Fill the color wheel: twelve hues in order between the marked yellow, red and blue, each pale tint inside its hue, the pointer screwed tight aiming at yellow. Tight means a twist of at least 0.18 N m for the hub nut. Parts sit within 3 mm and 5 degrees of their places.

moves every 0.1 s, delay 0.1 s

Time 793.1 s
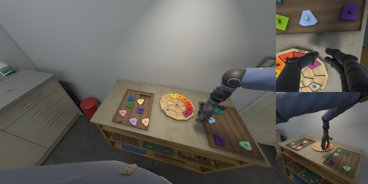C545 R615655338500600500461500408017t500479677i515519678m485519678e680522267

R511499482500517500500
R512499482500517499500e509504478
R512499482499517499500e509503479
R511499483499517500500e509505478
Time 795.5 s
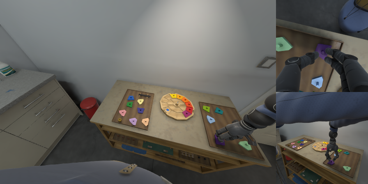C545 R641662304500600499400500509017t500479677i515519678m485519678e694536219

hold
hold
R498502500501501500500
R498506500
R499508500
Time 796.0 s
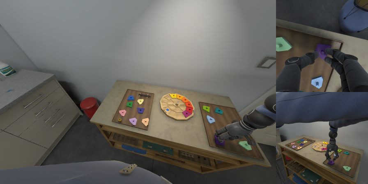C545 R641663304500600500400500509017t500479677i515519678m485519678e694537219

R499508500e501510499
R498506500e502512497
R498504499e501511497
R499502499e501507496
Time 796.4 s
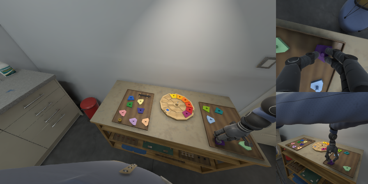C545 R641668304500600500400500509017t500479677i515519678m485519678e694541220

R499501499
hold
hold
Rt500504500i500496500m500496500
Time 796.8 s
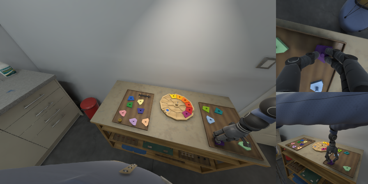C545 R641669304500600500400500509017t500480677i515519678m485519678e694542220

Rt500505500i500495500
Rt500505500i500495500m500496500
Rt500506500i500495500m500495500
Rt500505500i500495500
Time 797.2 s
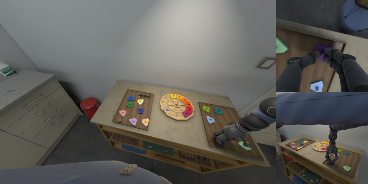C545 R641669304500600500400500509009t500484677i515515678m485515678e694542220

Rt500500499i500495500m500495500
Rt500498500i500494500m500495500
Rm500495500
Rt500503499i500499499m500499499
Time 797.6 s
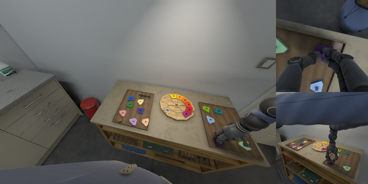C545 R641669304500600500400500509002t500485677i515509678m485510678e694542220

Rt500507498i500498498m500499498
hold
R499499500m500498499
R499496500
R499493500
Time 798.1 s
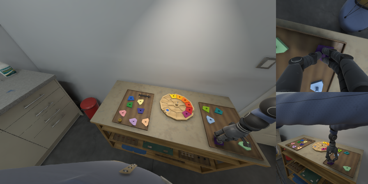C545 R641668304500600500400500509000t500488676i515509677m485510677e694542219

R499489499
R498484499
R496479501500498500500
R494477504500495500500
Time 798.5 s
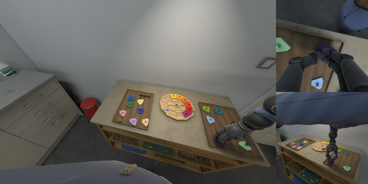C545 R641664304500600501400500509000t500488676i515509677m485510678e694541218

R490480508500491499500
R486485511500487499500e497489517
R484490513499484500500
R483492514499483500500
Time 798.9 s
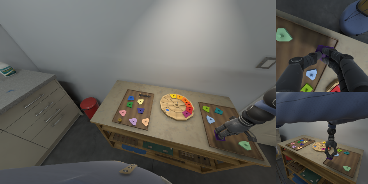C545 R636655309500600500401500490000t500488676i515509677m485510678e693535225

R483494514500483500500
R483496514500483500500
R482498515500483500500
R482498515500483500500e495494523
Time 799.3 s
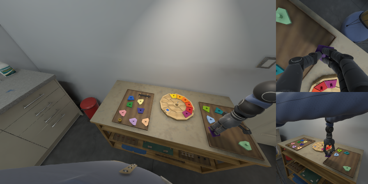C545 R630654314500600500405500468000t500488676i515509677m485510678e692533233

R482498515500482500500e495494522
R482498515501482500500e495496521
R482499515501482500500e495497521
R483499515500482500500e494497522
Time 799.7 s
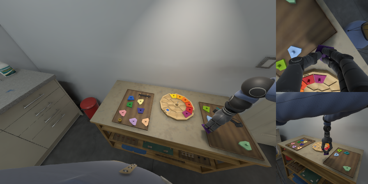C545 R622654321500600500418500443000t500488676i515509677m485510678e689530244

R482499514500483500500e493498522
R481499514500483500500e493497522
R482498515500482500500
R482498516500482500500
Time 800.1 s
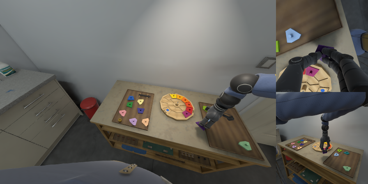C545 R614654328500600500438500421000t500488676i515509677m485510678e684528259

R482498515501482501500
R482499515501482501500
R483499514500483500500
R482499514500483499500e488495523
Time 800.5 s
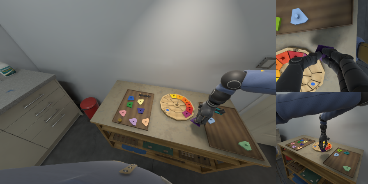C545 R608654334500600500459500409000t500488676i515509677m485510678e681527266

R482499515500482500500e488495521
R483498515500482500500
R483497515501483500500
R483498514501483500500
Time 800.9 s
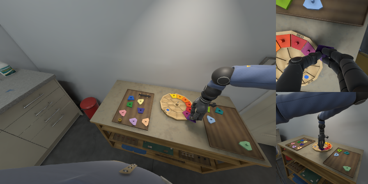C545 R600654341500600500488500401000t500488676i515509677m485510678e675524278

R483499514500482500500
R483500514500482500500
R483501514500483500500e488498519
R484502513501484500500
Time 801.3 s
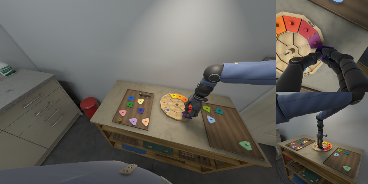C545 R594654347500600500512500401000t500488676i515509677m485510678e671523285

R486505512501485500500
R488509509500488500500
R493510505500493500500
R496511501501497500500
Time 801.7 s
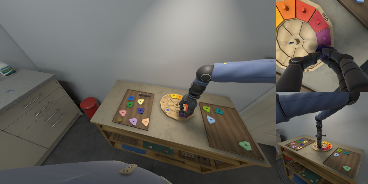C545 R589658352500600500531500405000t500488676i515509677m485510678e665524293

R498509498t500503499
R499505498t500502500i500499500m500498500
hold
R499499500500500500500t500502499
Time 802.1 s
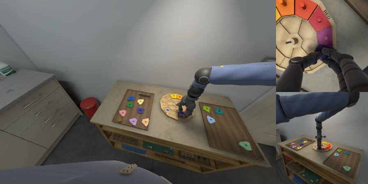C545 R588662352500600501533500406000t500488677i515509678m485510678e665527294

Rt500503499i500497499m500497499
hold
hold
R498499499500499500500
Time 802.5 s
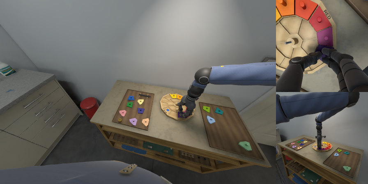C545 R589662352500600500533500406000t500488677i515509678m485510678e665527294

R497500499500497500500
R496501499500497500500
R496502500500497500500
R497502500
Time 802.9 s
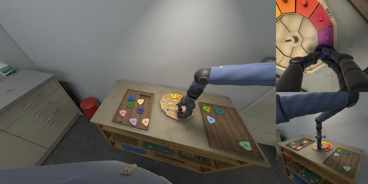C545 R588662352500600500536500407000t500488677i515509678m485510678e665527294

R498501499500499499500
R499501499
R499502500
R499503500
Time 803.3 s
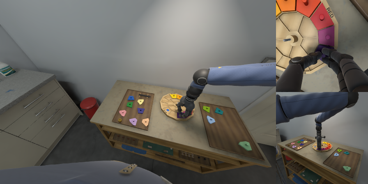C545 R588664352501600500538500407000t500488677i515509678m485510678e664528295

R499503500
hold
hold
Rt500503499m500497499
Rt500500499i500500499m500500499
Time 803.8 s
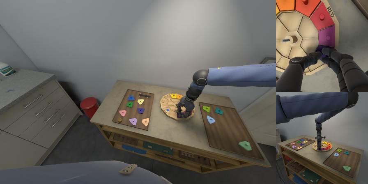C545 R588665352501600500538500407000t500488676i515509678m485510678e664529296

Rt500495500i500506500m500505500
Rt500492500i500510500m500508500
Rt500491501i500510501m500509501
Rt500492501i500508501m500508501
Ri500503501
